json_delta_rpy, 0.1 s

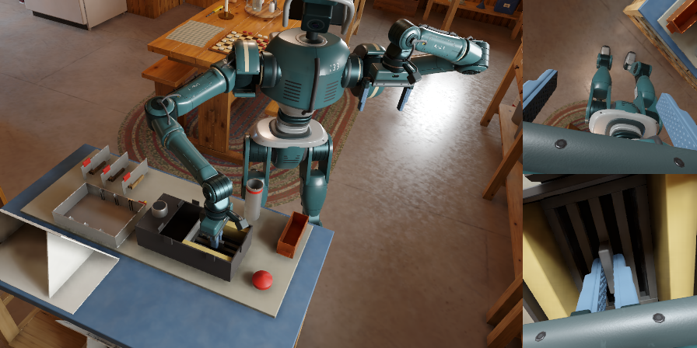R 498 -324 78, 0 0 -100, 86 -50 0, 10. L 317 149 419, 0 0 -100, 0 -100 0, 110. Base. Camera 1257 -388 1000, -74 17 -65, 14 99 9

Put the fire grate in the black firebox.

{"right": {"grip": 0.00}}
